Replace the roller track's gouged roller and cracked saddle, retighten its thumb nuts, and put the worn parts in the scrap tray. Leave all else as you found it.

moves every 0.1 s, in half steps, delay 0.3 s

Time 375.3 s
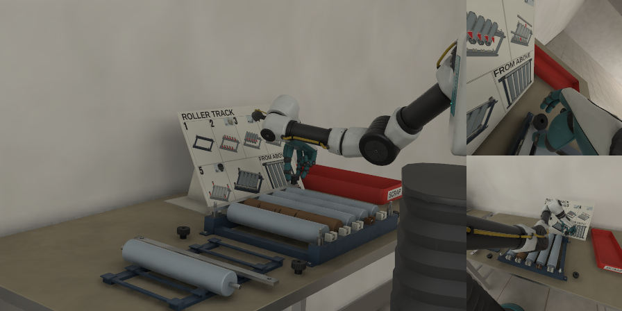C511 R550608745499600500567500575047t515515624i524578625m506578625r490540566l478539560e593566669

hold
hold
R503496497
hold
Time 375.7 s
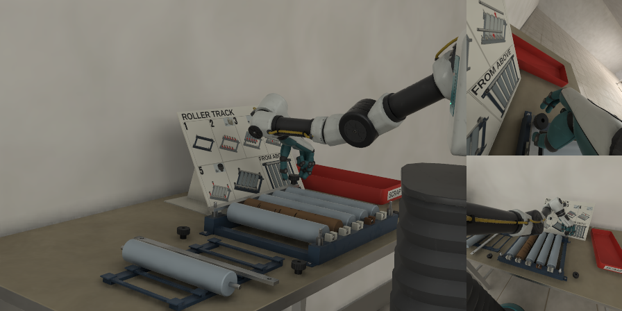C511 R550608744500600500584500554047t515515624i524578625m506578625r490540566l478539560e583557669

hold
hold
R503496495
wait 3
Rt500505500i500495500m500495500
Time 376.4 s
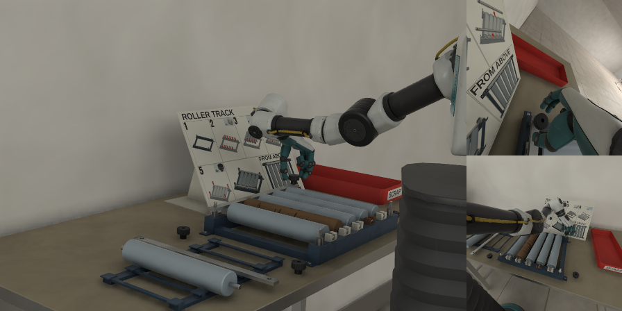C511 R550608744500600500584500554047t515515624i524578625m506578625r490540566l478539560e582557669

hold
Rt500505500m500495500
R503496497t500504500i500496500m500495500
Rt500504500i500496500m500495500
Rt500504500i500496500m500495500
Rt500505500i500496500m500495500
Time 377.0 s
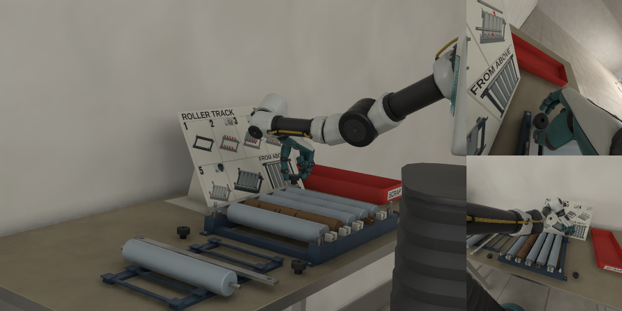C511 R550608744500600500584500554038t515520625i524573625m506573625r490540566l478539560e582557669

Rt499500500i500496500m500495500
Ri500496500m500495500
Ri500496501m501500500
Ri500496500
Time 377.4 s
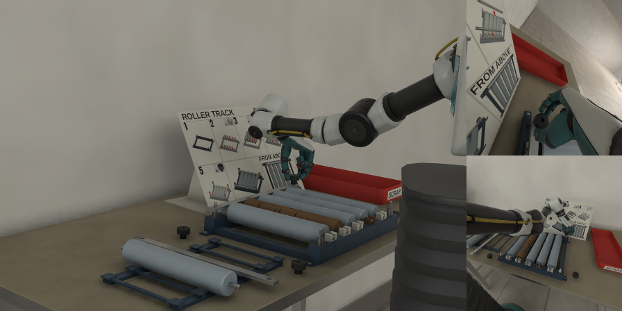C511 R550608744500600500584500554029t515523625i524569625m506567625r490540566l478539560e582557669

Ri500495500
R501496496t501513497i499494498m499494498r500500499l501500499
Rt503529491i498487495m499486494r500500497l501500497
Rt504541483i497480492m499480491
